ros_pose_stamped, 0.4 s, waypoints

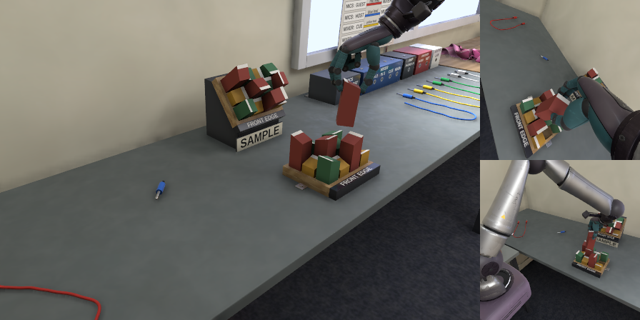R 563 -152 239, 0 12 -99, 78 63 8, 33, tips 15 23 124, 24 71 125, 6 71 125, -10 42 56, -22 42 51. Base. Camera 96 614 502, 65 -60 -46, -67 -74 0
pose: {position: {x: 0.5633, y: -0.1519, z: 0.2389}, orientation: {x: -0.429, y: -0.901, z: -0.054, w: 0.023}}
gripper: {position: 0.0330}
thumb: {thumb_x: 0.0151, thumb_y: 0.0229, thumb_z: 0.1239}
index: {index_x: 0.0237, index_y: 0.0711, index_z: 0.1252}
middle: {middle_x: 0.0060, middle_y: 0.0707, middle_z: 0.1250}
ring: {ring_x: -0.0101, ring_y: 0.0422, ring_z: 0.0562}
little: {little_x: -0.0218, little_y: 0.0419, little_z: 0.0512}
base: {forward: 0.0000, left: 0.0000, turn_left: 0.000}

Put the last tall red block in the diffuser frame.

pose: {position: {x: 0.5771, y: -0.2019, z: 0.2415}, orientation: {x: -0.231, y: -0.970, z: -0.071, w: -0.026}}
gripper: {position: 0.0185}
thumb: {thumb_x: 0.0160, thumb_y: 0.0389, thumb_z: 0.1200}
index: {index_x: 0.0227, index_y: 0.0618, index_z: 0.1233}
middle: {middle_x: 0.0064, middle_y: 0.0636, middle_z: 0.1228}
ring: {ring_x: -0.0106, ring_y: 0.0417, ring_z: 0.0567}
little: {little_x: -0.0213, little_y: 0.0416, little_z: 0.0515}
base: {forward: 0.0000, left: -0.0001, turn_left: 0.000}
